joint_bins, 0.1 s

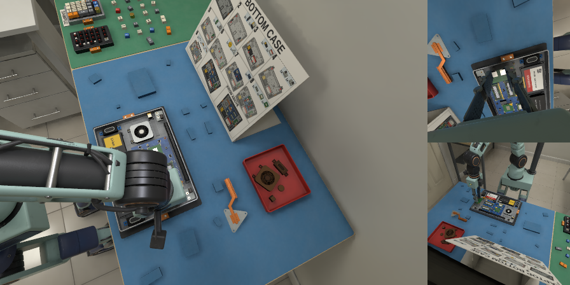R joints 38 17 14 112 -5 51 -108, 416 -194 59, 1 0 -100, -100 8 -1, 35. Torso joints 229. Camera 451 -280 632, 24 30 -92, 89 -45 8

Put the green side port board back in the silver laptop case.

128 129 128 130 128 125 128 53 128
